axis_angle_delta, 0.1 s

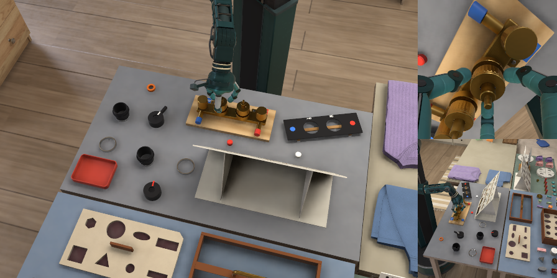R 246 202 78, 1 0 -100, -75 -66 0, 49, tips 0 -33 152, 28 16 152, -29 17 153. Base. Camera 807 928 1321, -30 -43 -85, -79 61 -3

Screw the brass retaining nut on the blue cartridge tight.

position: 0.0 -0.1 0.0; rotation: -0.12 0.27 -0.95 0.2; gripper: 4.1; thumb: 0.0 0.4 0.0; index: -0.4 -0.2 0.0; middle: 0.5 -0.3 -0.1
base: 0.0 0.0 0.0
